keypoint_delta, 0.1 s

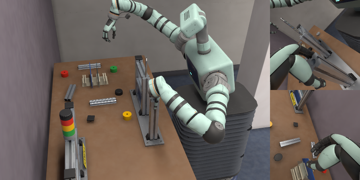R -135 768 1582, 14 97 18, -76 22 -61, 22, tips 10 22 104, 18 57 105, 3 56 105. L 94 895 1153, 1 100 6, 18 6 -98, 62, tips 5 -4 104, 18 -81 107, 3 -75 106. Base. Camera 1142, 0 58 81, 100 0 0

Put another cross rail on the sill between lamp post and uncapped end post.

R499509494500500506494502496t503495500i500505500m500506500 L499490501502501495500501504t500500500i501497499m500500500 B500500500
